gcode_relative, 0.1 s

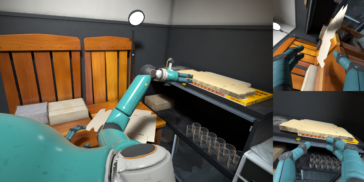R 741 -375 409, 61 -77 -20, -74 -64 21, 40, tips 0 -29 145, 12 28 147, -12 28 146. L 546 97 110, 91 -42 -1, -14 -28 -95, 79, tips 0 49 146, 12 -47 147, -12 -47 147. Base. Camera -41 -242 626, 92 13 -37, 17 -98 5

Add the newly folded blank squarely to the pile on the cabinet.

M2
